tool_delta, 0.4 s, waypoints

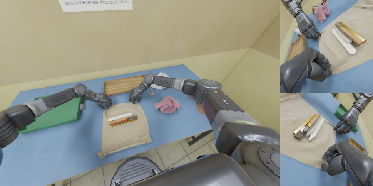R -26 586 435, 0 100 0, -97 0 -24, 13, tips 15 31 124, 21 58 125, 4 59 125, -13 57 122, -28 61 109. L -235 585 384, 0 100 0, -95 0 -31, 9, tips 15 -33 124, 21 -55 126, 4 -59 125, -13 -61 121, -28 -60 109. Base. Camera 601, 1 74 67, 100 -1 0

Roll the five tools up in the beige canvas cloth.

R501504502500500500487t500507500i500491500m500492500r500490500l500492500 L501497502500500500491t500493500i500509498m500508500r500506500l500510500 B500500500
